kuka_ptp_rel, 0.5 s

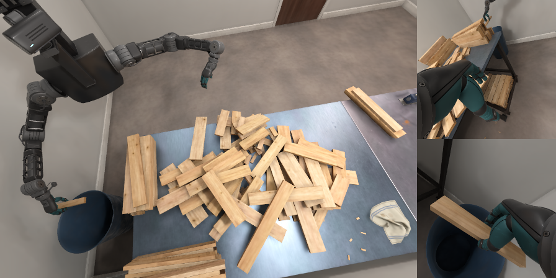R joints -3 52 7 88 44 -54 14, 509 -585 768, 0 0 -100, 95 -30 -1, 31, tips 15 21 125, 20 67 125, 4 67 125, -13 67 121. L joints -38 75 53 75 112 -102 -87, 335 650 977, -1 0 -100, -38 93 0, 83, tips 15 2 124, 21 -96 126, 4 -96 125, -13 -96 122. Torso joints 305. Base. Camera 1043 264 1809, -36 17 -92, 54 84 -6

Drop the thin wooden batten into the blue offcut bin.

R: PTP_REL {A1 13.42, A2 -7.15, A3 -8.48, A4 -28.68, A5 5.95, A6 14.72, A7 -18.82}
R: GRIP(16.6)
L: GRIP(83.5)
